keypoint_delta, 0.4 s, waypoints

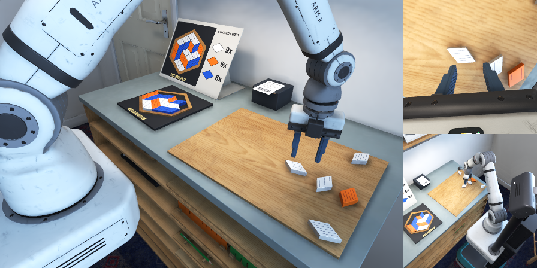R 254 392 504, 0 100 0, 92 1 -38, 45. Base. Camera 466, -1 54 84, 100 2 0

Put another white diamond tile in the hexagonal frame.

R537519458500500497501499500 B500500500
